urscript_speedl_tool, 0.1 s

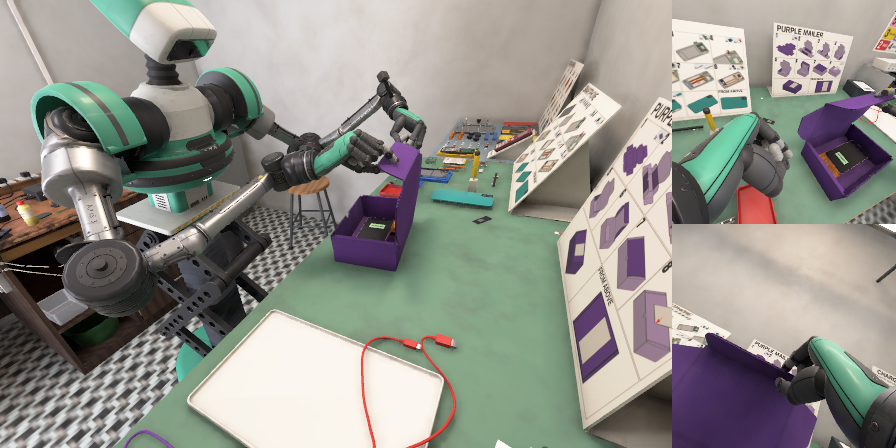R 85 191 558, 88 45 -14, 43 -89 -17, 0, tips 15 41 123, 16 61 127, 7 45 63, -10 43 56, -22 42 51. L 167 238 810, -36 71 -61, -86 0 51, 0, tips 21 -44 81, 17 -48 124, 6 -43 75, -10 -40 67, -22 -38 60. Base. Camera 395, -4 49 87, 100 8 0

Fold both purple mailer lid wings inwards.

speedl(in_tool([0.034, 0.012, -0.158, 0.40, -0.01, 0.05]), a=5) # right
rq_move(216) # right
set_thumb([-0.001, -0.072, 0.002]) # right
set_index([-0.005, 0.063, -0.012]) # right
set_middle([0.000, -0.005, 0.027]) # right
set_ring([0.000, -0.007, 0.021]) # right
set_little([0.000, -0.006, 0.021]) # right
speedl(in_tool([0.000, 0.000, 0.000, 0.00, 0.00, 0.00]), a=5) # left
rq_move(255) # left
set_thumb([0.000, 0.000, 0.000]) # left
set_index([0.000, 0.000, 0.000]) # left
set_middle([0.000, 0.000, 0.000]) # left
set_ring([0.000, 0.000, 0.000]) # left
set_little([0.000, 0.000, 0.000]) # left
set_base([0.000, 0.000, 0.00])
